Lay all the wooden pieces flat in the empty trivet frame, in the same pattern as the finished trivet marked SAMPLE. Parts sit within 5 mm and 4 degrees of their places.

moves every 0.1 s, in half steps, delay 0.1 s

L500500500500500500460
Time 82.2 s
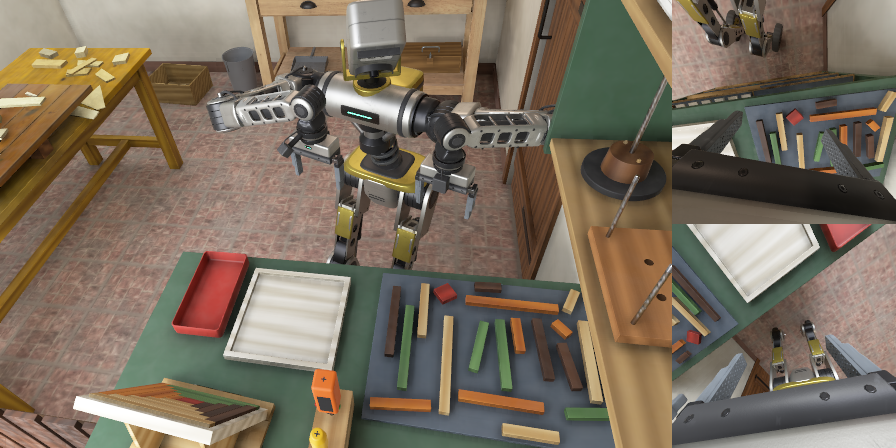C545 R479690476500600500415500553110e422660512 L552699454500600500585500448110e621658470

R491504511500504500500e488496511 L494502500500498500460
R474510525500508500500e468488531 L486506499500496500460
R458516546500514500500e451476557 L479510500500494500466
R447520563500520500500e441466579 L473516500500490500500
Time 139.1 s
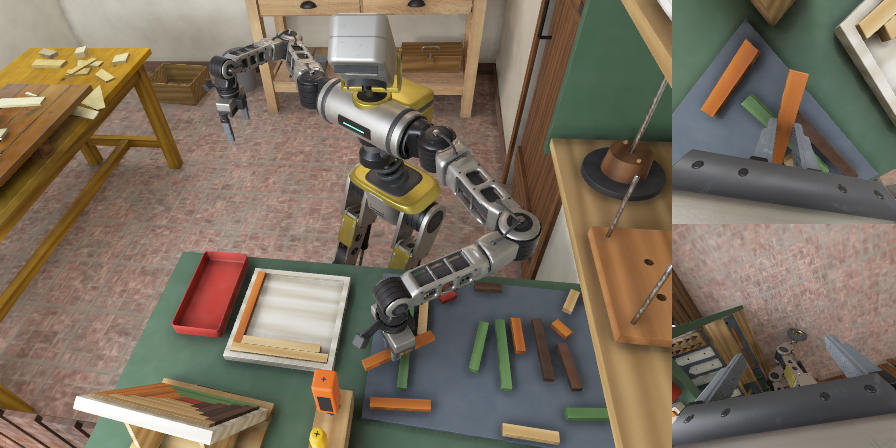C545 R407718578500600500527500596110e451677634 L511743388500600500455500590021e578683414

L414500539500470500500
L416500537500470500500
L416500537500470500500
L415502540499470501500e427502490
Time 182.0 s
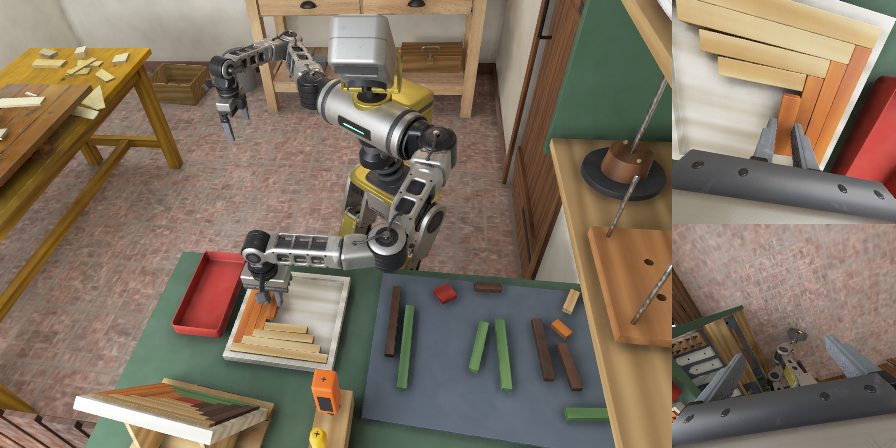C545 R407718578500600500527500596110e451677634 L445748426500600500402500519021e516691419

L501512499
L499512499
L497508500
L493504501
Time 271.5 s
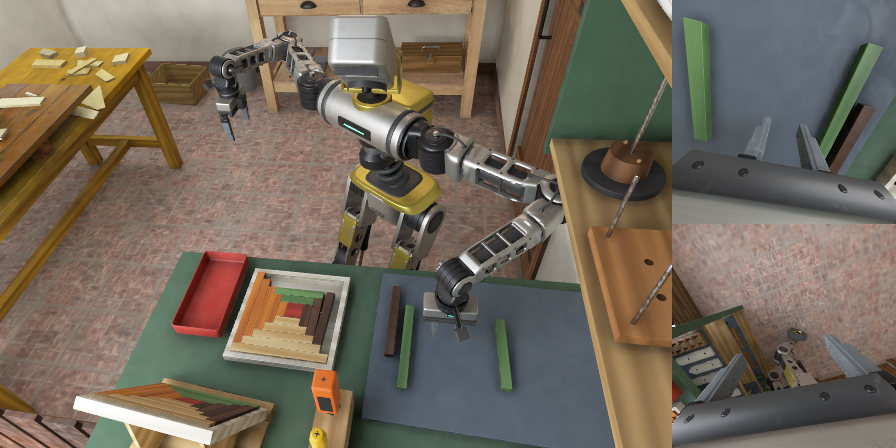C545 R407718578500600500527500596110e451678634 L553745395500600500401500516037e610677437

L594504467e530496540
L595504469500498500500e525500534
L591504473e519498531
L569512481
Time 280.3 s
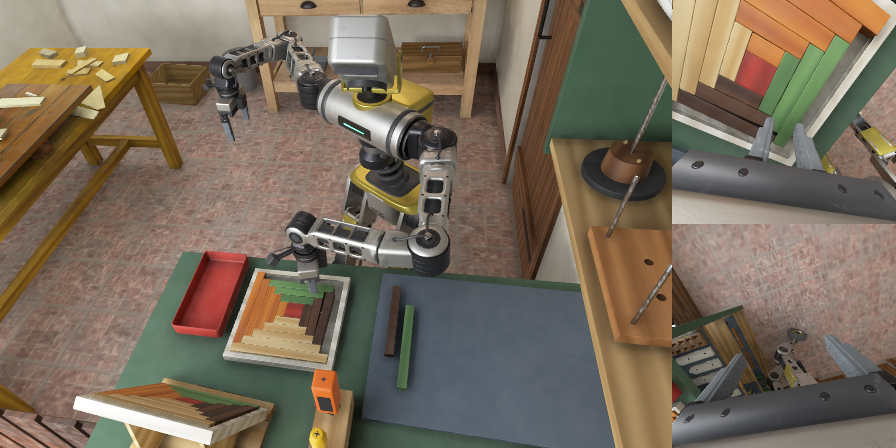C545 R407718578500600500527500596110e451677634 L472746435500600500486500599028e540686410

L547496474500462500500
L550498475500462500500
L551500473500464500500
L550500475500464500500
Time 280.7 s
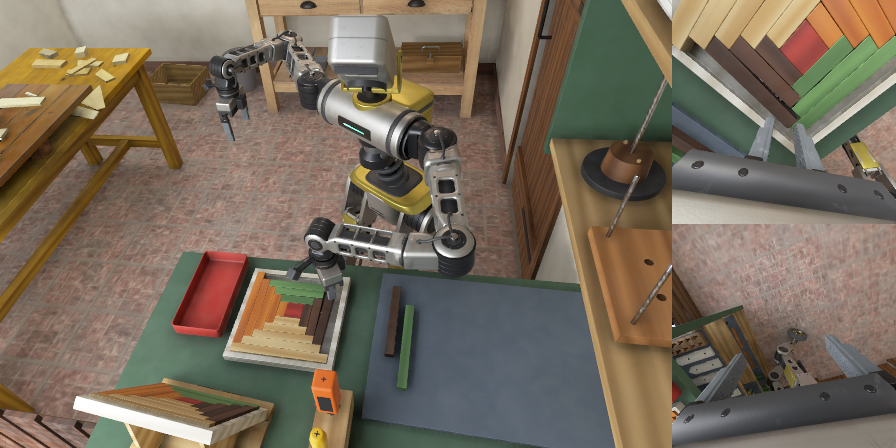C545 R407718578500600500527500596110e451677634 L483745429499600500458500591028e553685409

L548498473500464497500
L547498472500464497500
L547498472500464500500
L548498473500464500500e553488509
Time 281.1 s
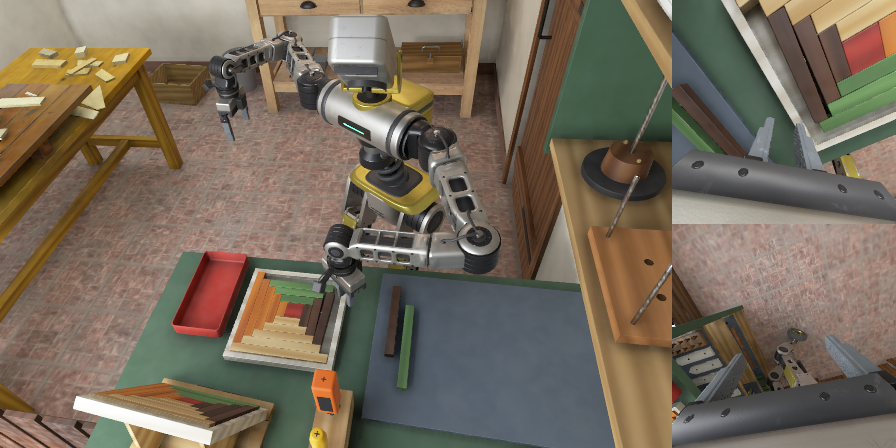C545 R407718578500600500527500596110e451677634 L494745423500600500434500575028e565685410

L548500473500464500500
L547500474500462500500
L550502477500462500500
L551502479500464500500
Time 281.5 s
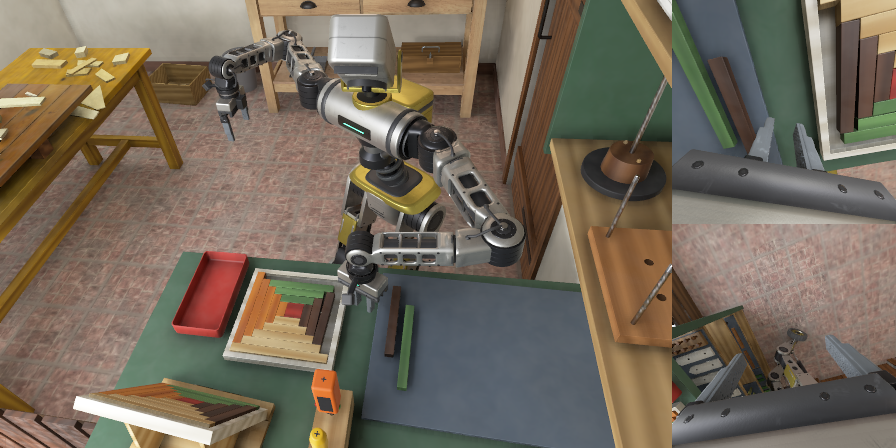C545 R407718578500600500527500596110e451677634 L505745417500600500415500553028e577683413

L550502477500464500500
L550504477500464500500
L548510476499466499500
L537516481499472499500
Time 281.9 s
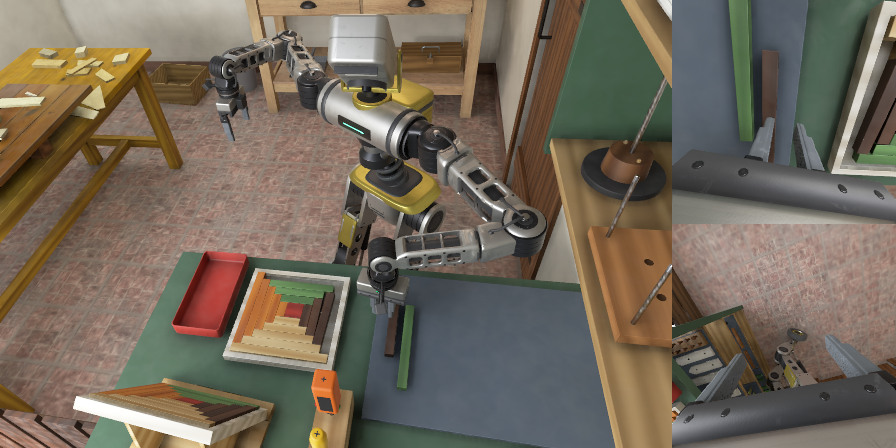C545 R407718578500600500527500596110e451677634 L516746412500600500404500528028e587682418

L523520487500480500500
L512522492
L503520497500498500500
L501514501
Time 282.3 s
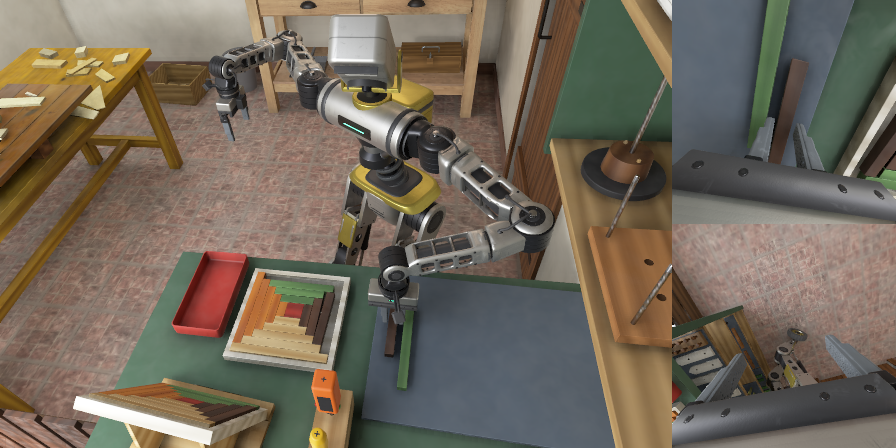C545 R407718578500600500527500596110e451677634 L519750410500600500402500519028e590682420

hold
L500500500
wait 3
L497504500
L496508501501500499500
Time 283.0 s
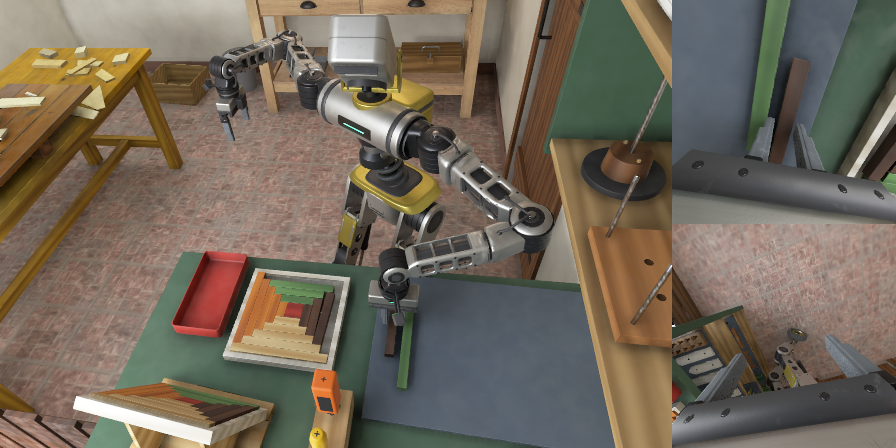C545 R407718578500600500527500596110e451677634 L519751410500600500402500519028e589683419

L496514501
L499514501
L501508501
hold
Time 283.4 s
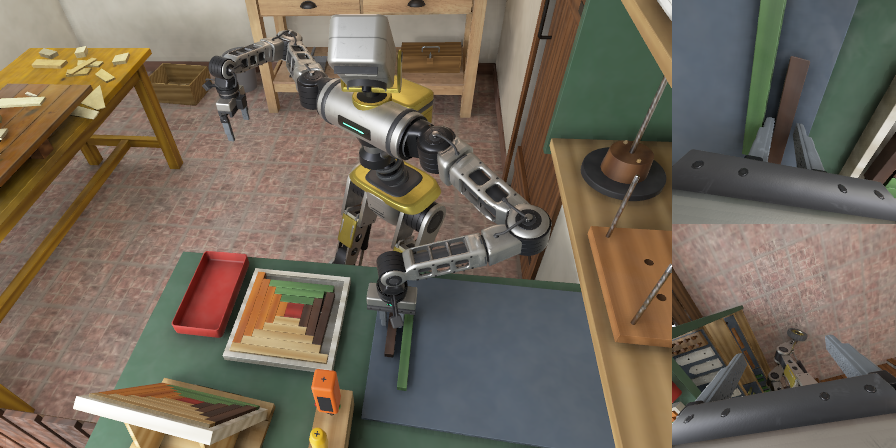C545 R407718578500600500527500596110e451677634 L518754411500600501402500519028e588683419

hold
L499500499500500500484
hold
L500500500
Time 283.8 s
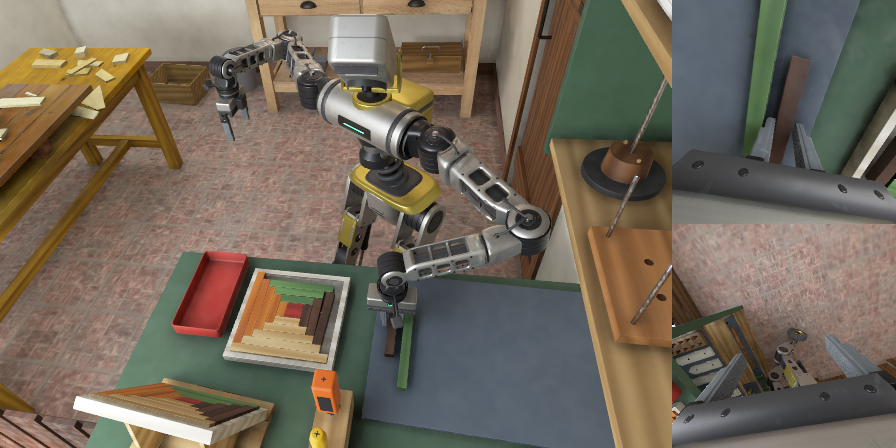C545 R407718578500600500527500596110e451677634 L518754411500600501402500519021e588683419

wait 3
L500494500
L499488501
L499478501
L497470503
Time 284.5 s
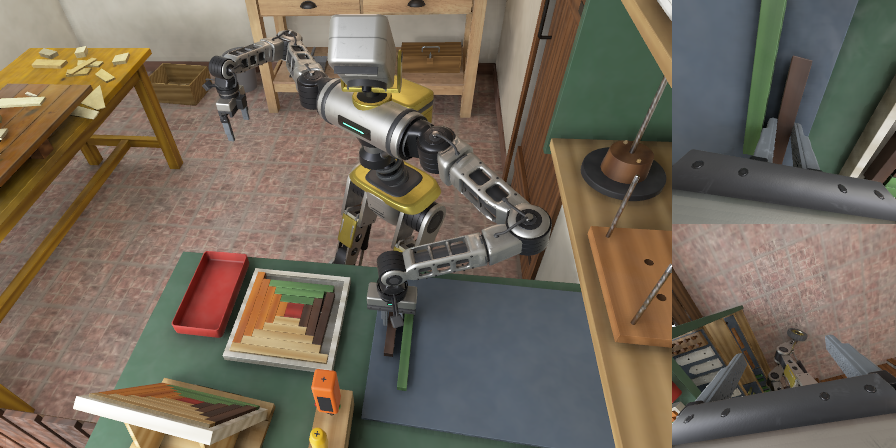C545 R407718578500600500527500596110e451677634 L518752411500600500402500519021e588683419

L481470503
L460474500
L439480503
L426486507e431500470
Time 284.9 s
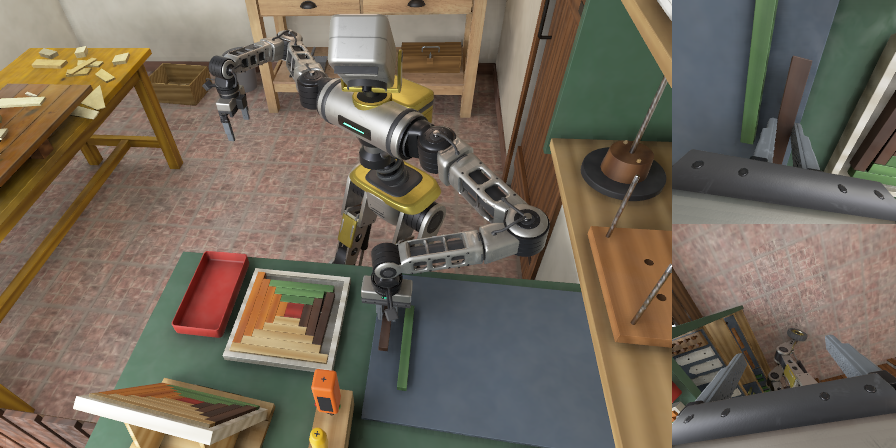C545 R407718578500600500527500596110e451677634 L512746411500600501402500519021e581683415

L422490505
L423496501
L423502501501498501500
L425504503
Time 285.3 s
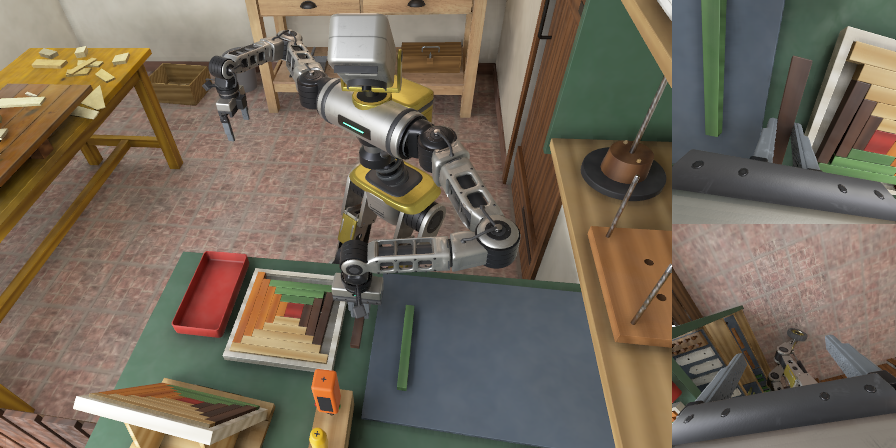C545 R407718578500600500527500596110e451677634 L495744412501600501402500519021e564684410

L442508504
L462510502
L481512503
L496512501
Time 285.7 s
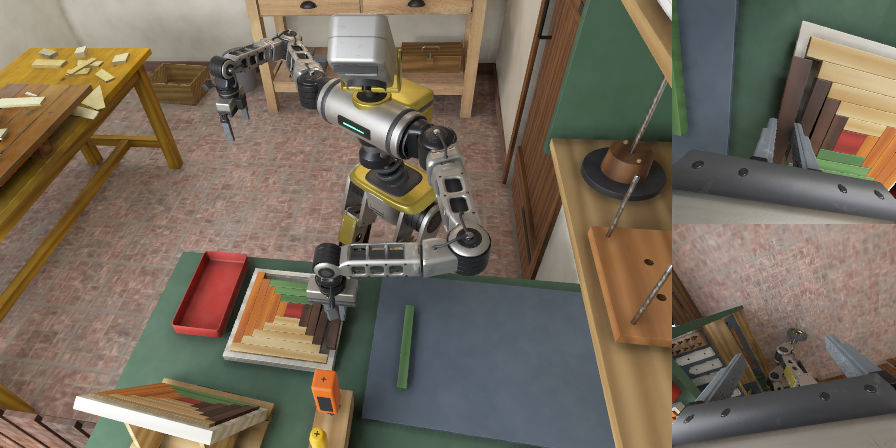C545 R407718578500600500527500596110e451677634 L483746413500600501402500518021e555686410

hold
hold
hold
L496504498
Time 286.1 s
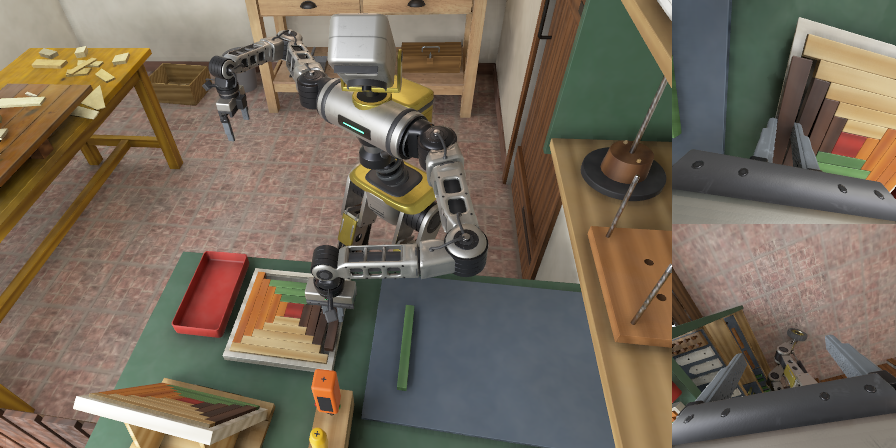C545 R407718578500600500527500596110e451677634 L483747413500600501402500518021e555686410

L495508497
L496508498
L496504498
L493502498
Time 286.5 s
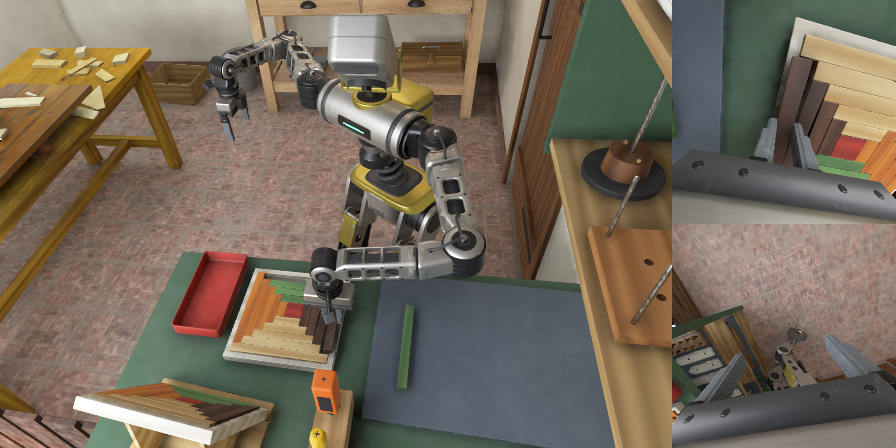C545 R407718578500600500527500596110e451677634 L482749412500600501402500518021e554687410

L489502499
L487502501
L489500502
L493500501
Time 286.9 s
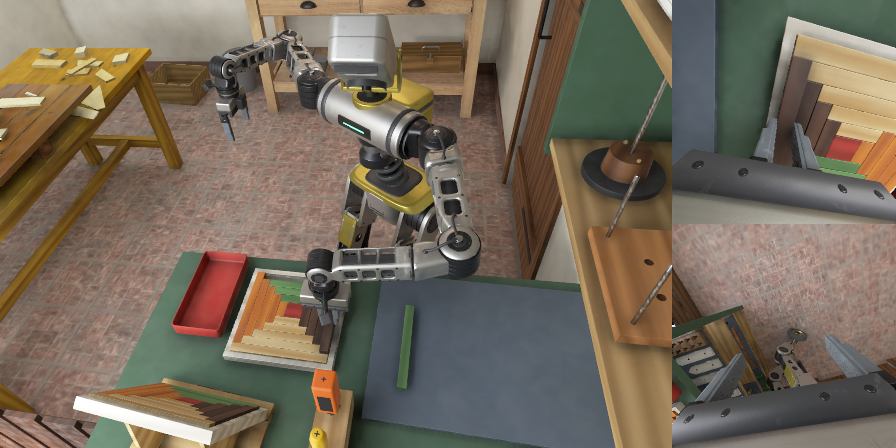C545 R407718578500600500527500596110e451677634 L480749412500600501402500518021e552687410

L496500501499500501500
hold
L497500500
hold
L497502500
L497504500
L497508500
L497510500
hold
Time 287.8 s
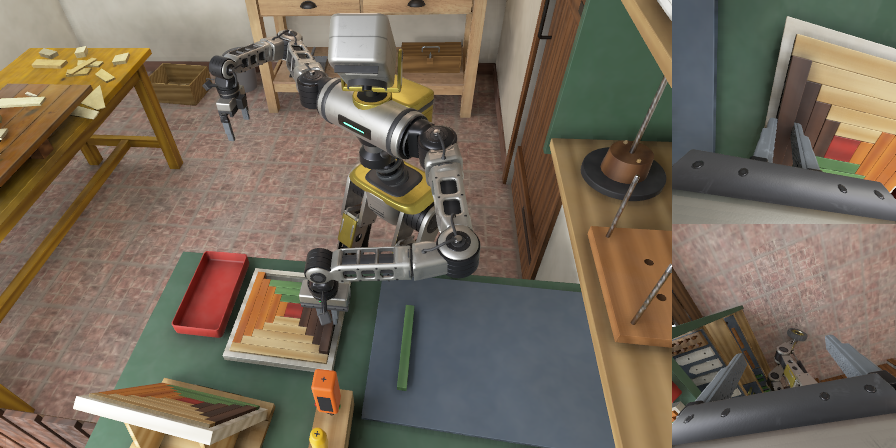C545 R407718579500600500527500596110e451677634 L480749412500600501402500518021e551687410

hold
hold
L500512500
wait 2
L497500500
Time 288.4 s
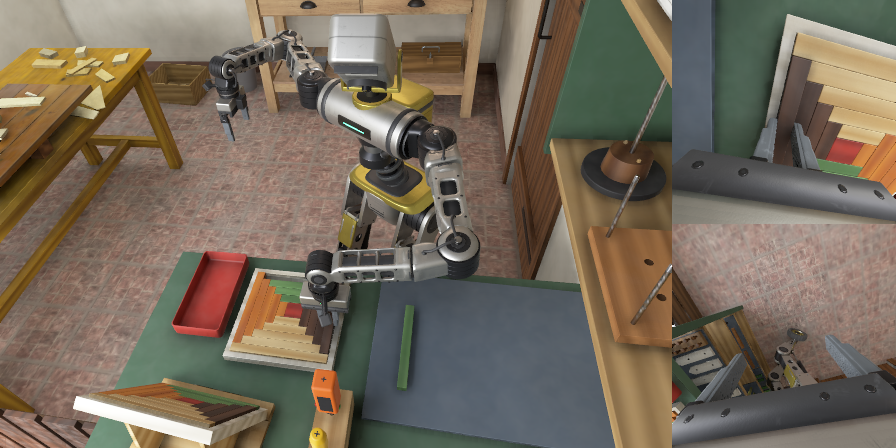C545 R407718578500600500527500596110e451677634 L480751412500600501402500518021e552688410

hold
L497500500499500501515
L497500500499500501509
hold
hold
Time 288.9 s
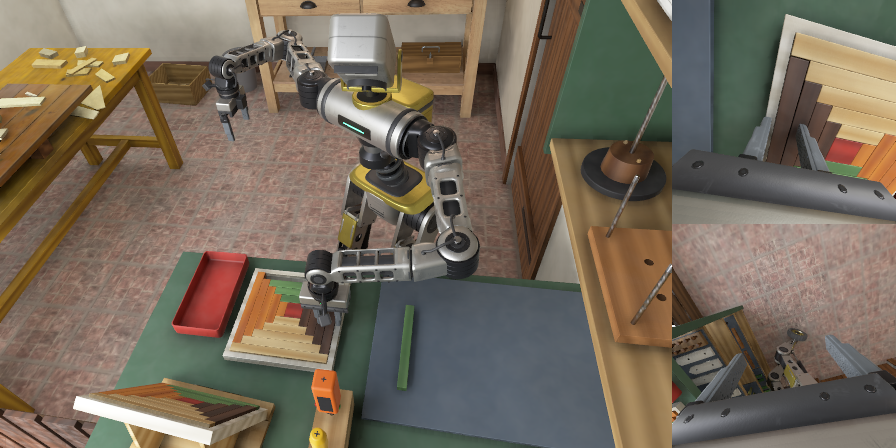C545 R407718578500600500527500596110e451677634 L480751412500600500402500518030e551688410

hold
hold
L501494501
L501486501
L500478500
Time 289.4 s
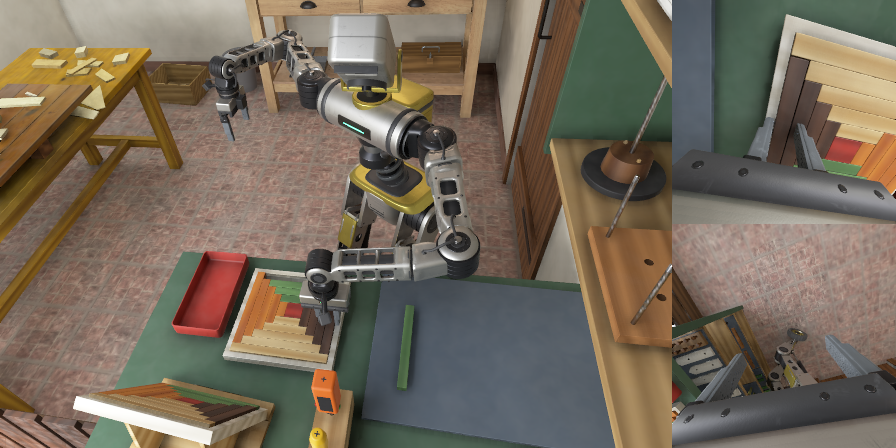C545 R407718578500600500527500596110e451677634 L480749412500600500402500518030e552687410

L504476499500500500507
L519482491
L539492481
L558496469
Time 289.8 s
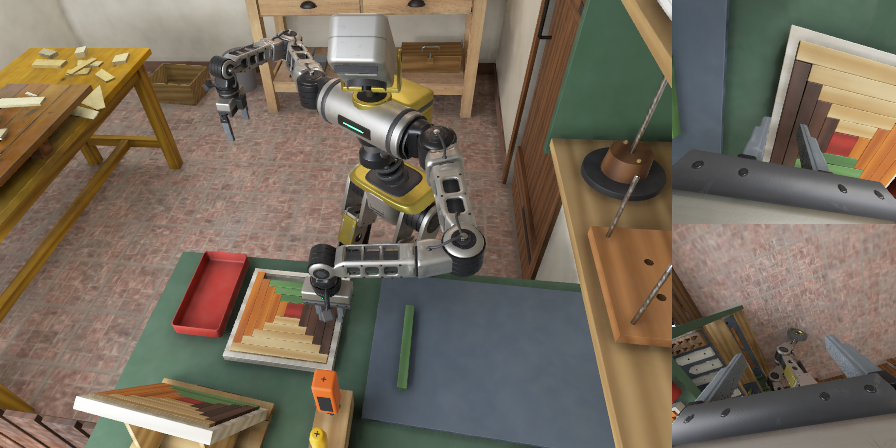C545 R407718578500600500527500596110e451677634 L484745410500600500402500518037e557685410

L572496463
L576498462
L576502462500502500500
L577502461
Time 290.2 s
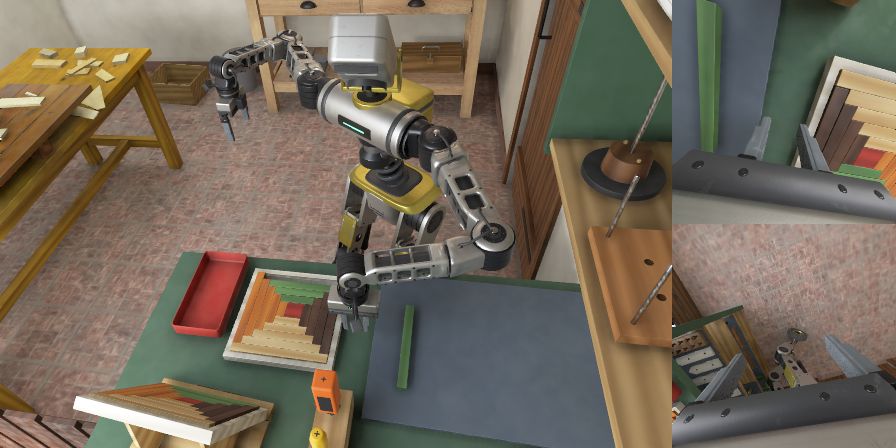C545 R407718578500600500527500596110e451677634 L501745402499600500402499519037e572684412

L579502459
L582504462
L579508465
L561512472499502499500
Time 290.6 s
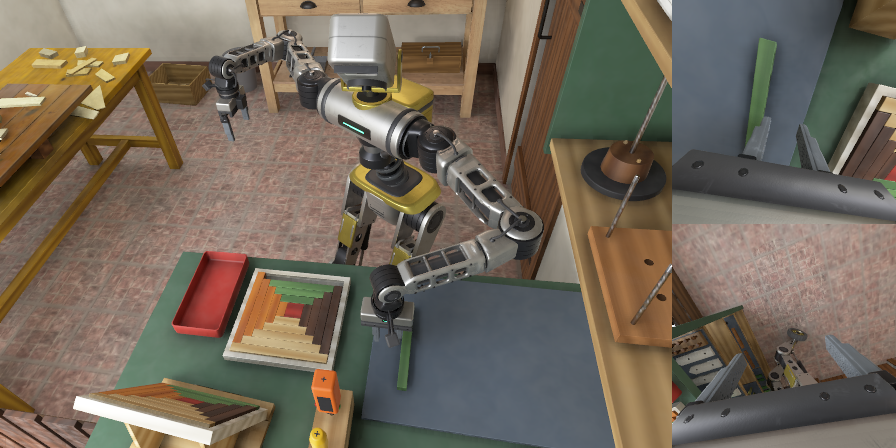C545 R407718578500600500527500596110e451677634 L518746393499600500402499519037e586682418

L542518481
L520526490
L505532493
L499528499
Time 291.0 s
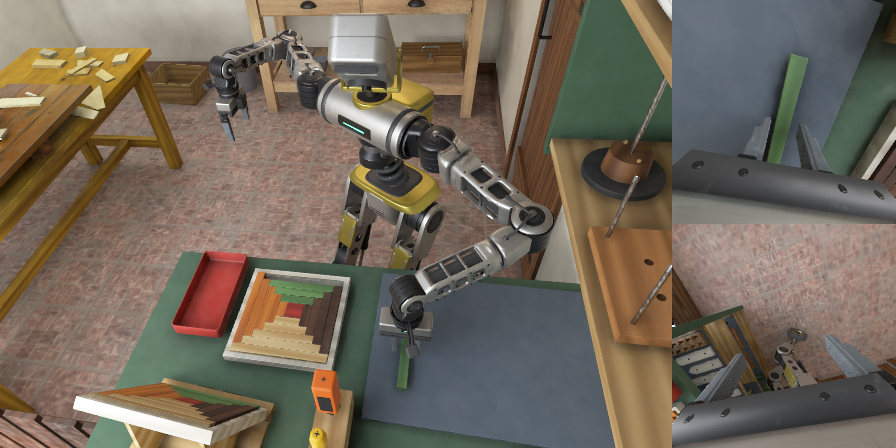C545 R407718578500600500527500596110e451677634 L524751390500600500402500520037e589683419

L500518500
L500508500
hold
L500500500
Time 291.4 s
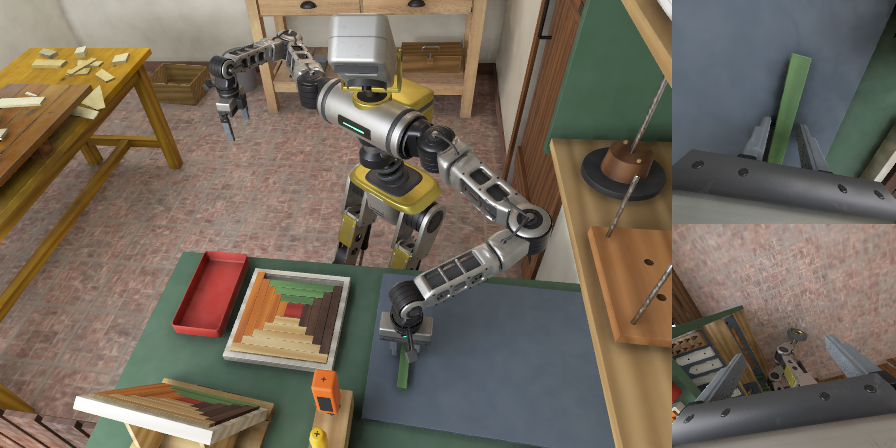C545 R407718578500600500527500596110e451677634 L524754391500600500402500520037e588683419

hold
L500500500500500500475
hold
hold
hold
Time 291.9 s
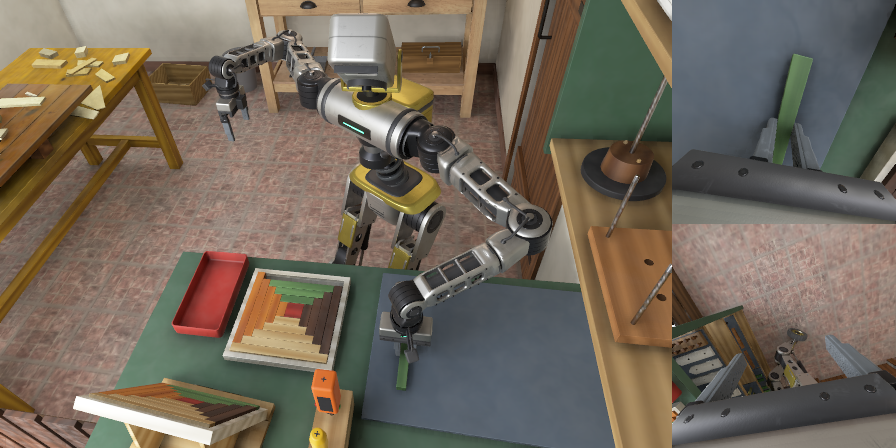C545 R407718578500600500527500596110e451677634 L524754391500600500402500520021e588683419

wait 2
L500494500
L500488500
L500478500
L499470501
L488470511500508500500
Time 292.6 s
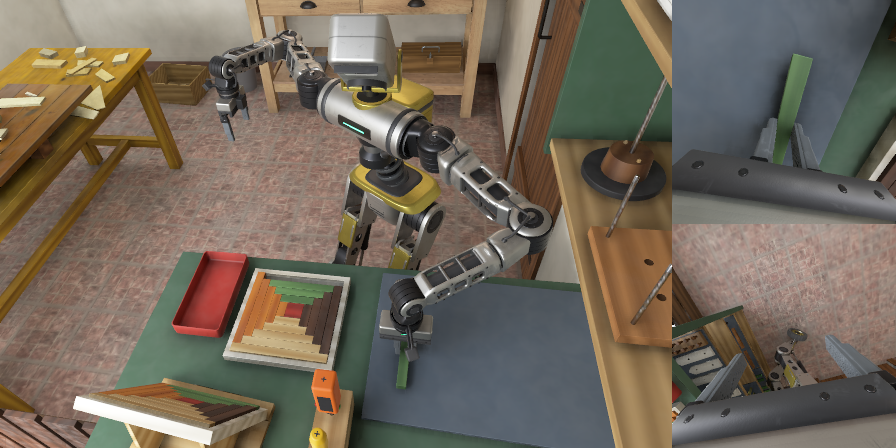C545 R407718578500600500527500596110e451677634 L524750391500600500402500520021e589682419

L475472523500518500500
L460476536501528499500e481492488
L450482547501534499500
L444488552501536501500
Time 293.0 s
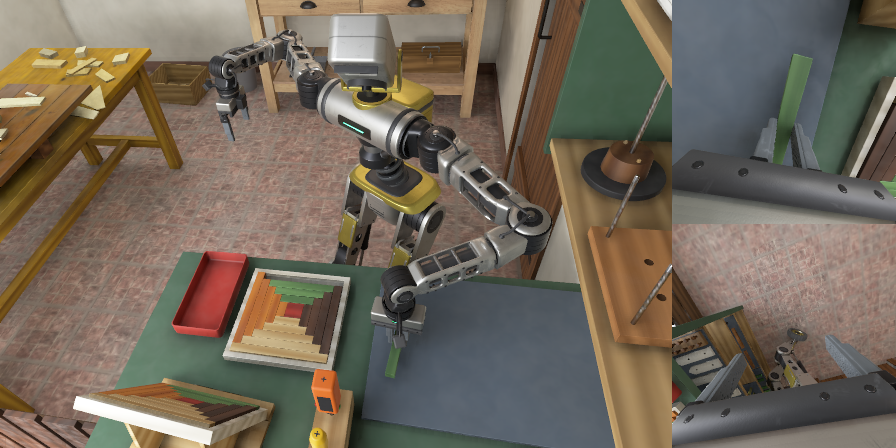C545 R407718578500600500527500596110e451676634 L517744397500600500407500536021e585681417

L446494553501536501500
L446500551500536500500
L445502549500536500500
L447502549501536501500
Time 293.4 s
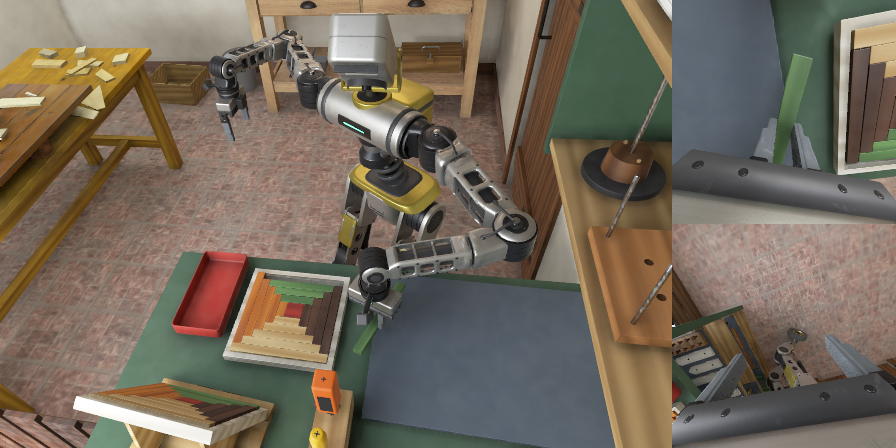C545 R407718578500600500527500596110e451677634 L505744408500600500420500560021e575683413

L450500547501536501500e450500486
L448500546500536500500
L445498546500536500500
L445498546500536500500
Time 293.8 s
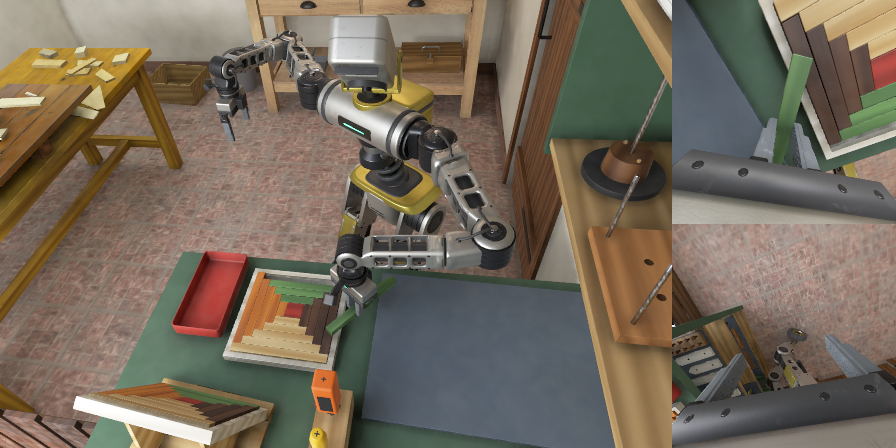C545 R407718578500600500527500596110e451677634 L493744419500600500440500580021e563684410

L446498545500536500500
L446498548501536501500
L445500549501536501500
L446502548500536500500
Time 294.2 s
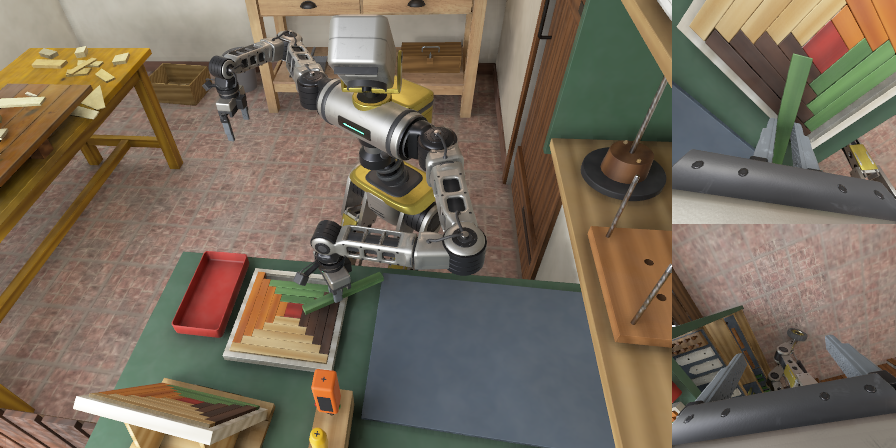C545 R407718578500600500527500596110e451677634 L481743429500600501465499594021e549685409

L447502549500536500500
L446502548501536501500
L445502546501538501500
L445504546500536500500e431496519
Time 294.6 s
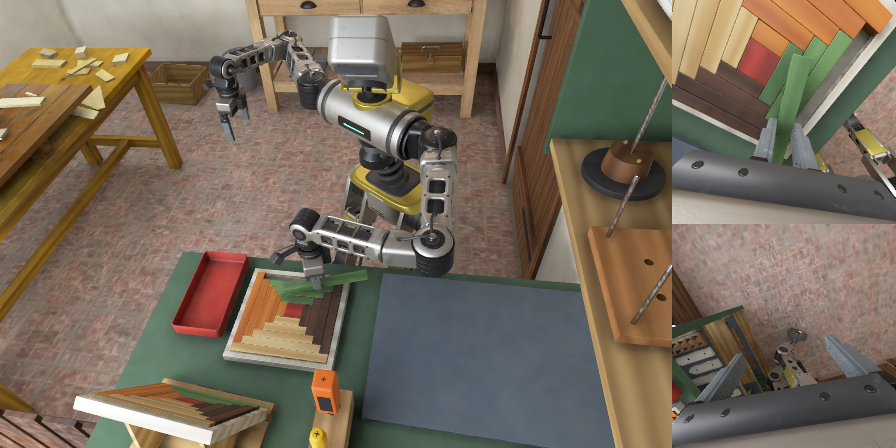C545 R407718578500600500527500596110e451677634 L469744440500600501493499600021e533686412

L448504544500534500500
L458506534499528501500
L473510524499518501500
L485512510501510501500
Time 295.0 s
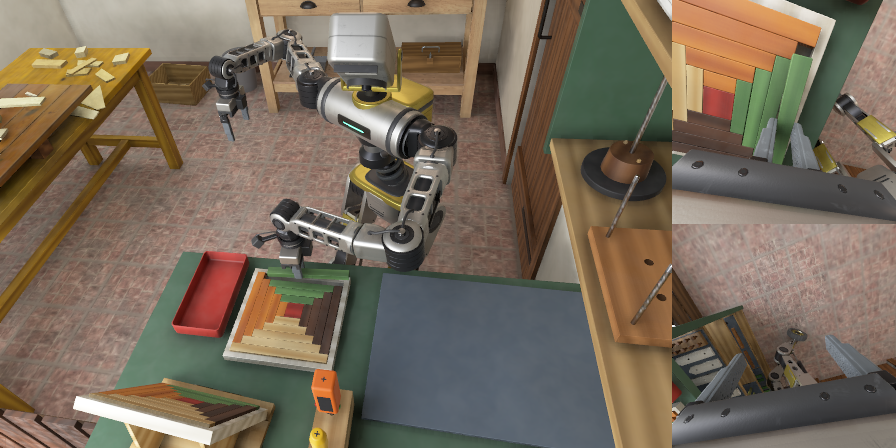C545 R407718578500600500527500596110e451676634 L459745449500600500517500599021e522686416

L496512504
L500508500500500500500
hold
hold
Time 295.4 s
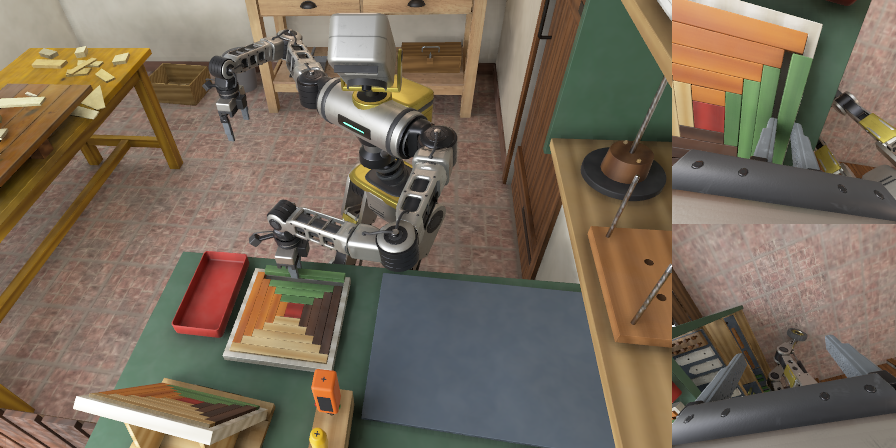C545 R407718578500600500527500596110e451676634 L458747450500600501519499598021e521687416

L497506497
L498510494499498501500
L497512497
L497510497
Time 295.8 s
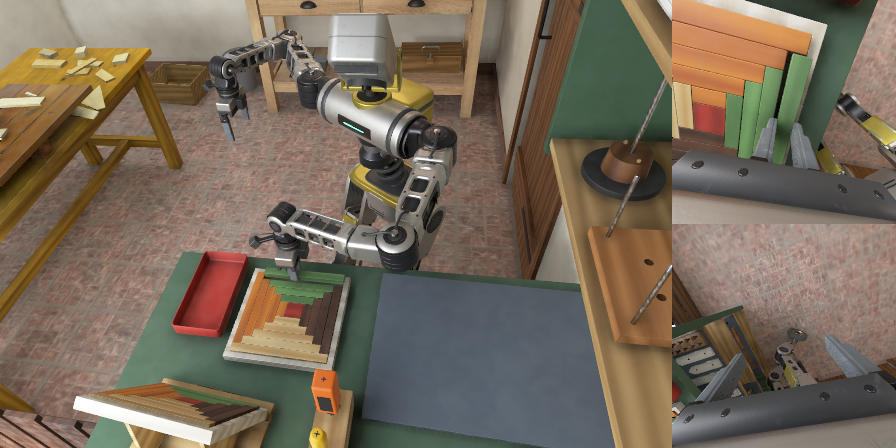C545 R407718578500600500527500596110e451676634 L457749449499600500518500598021e521688416

L496506498
L493500498
L493498495
L496498493
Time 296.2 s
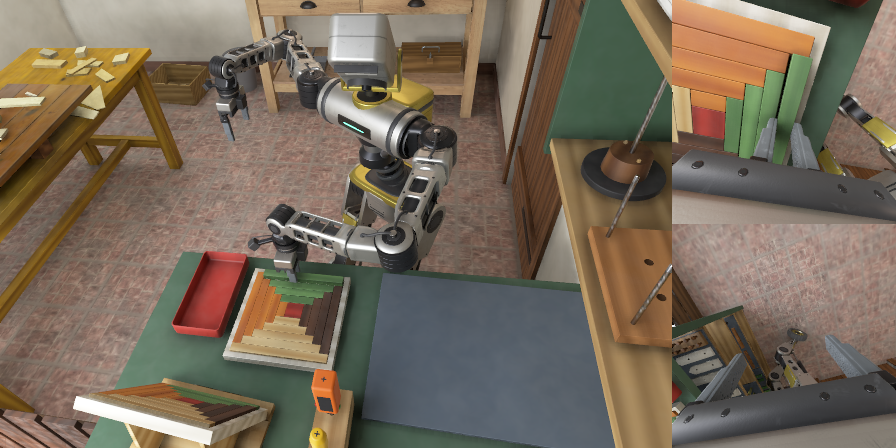C545 R407718578500600500527500596110e451676634 L456750448500600500519500598021e521688417

L496500496
hold
hold
L499500499
L499502499
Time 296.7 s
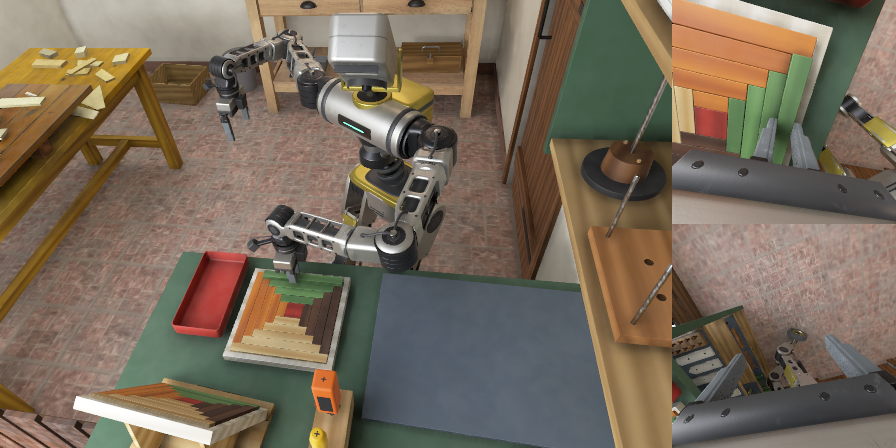C545 R407718578500600500527500596110e451676634 L456750448500600500519500598021e521688417

L499506499
L499508499
hold
hold
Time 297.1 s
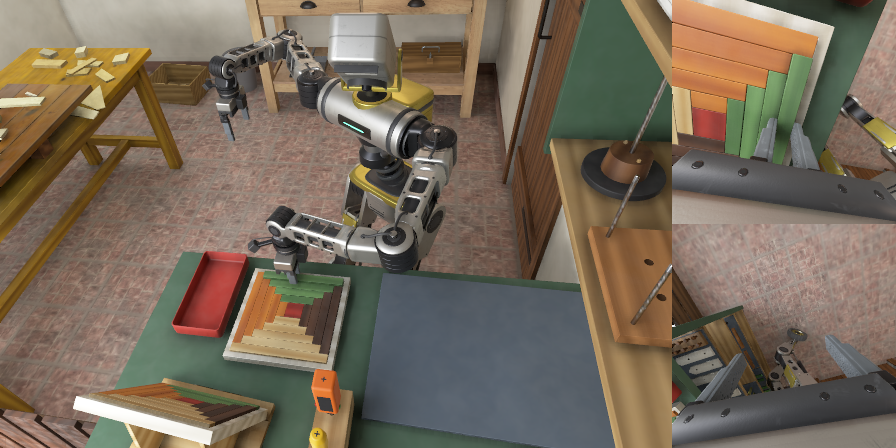C545 R407718578500600500527500596110e451676634 L456751448500600500519500598021e521689417

hold
L499502499500500500515
L499502499500500500509
hold
hold
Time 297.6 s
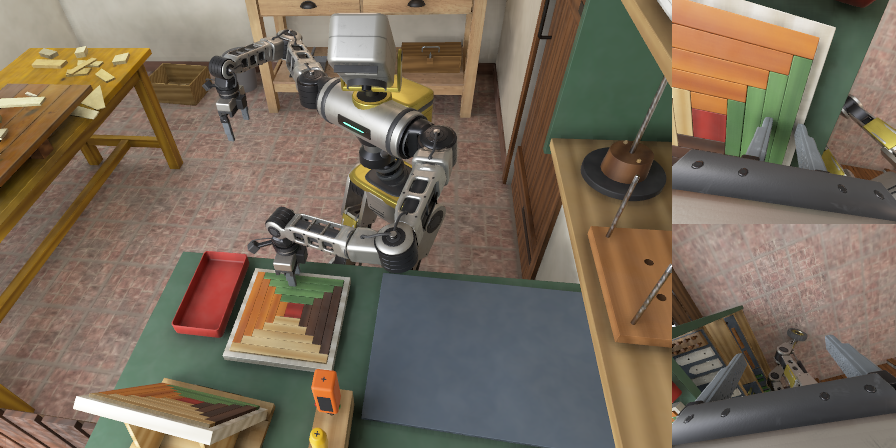C545 R407718578500600500527500596110e451676634 L456751448500600500518500598030e521689417

hold
hold
L500492500
L500484500
L499478499
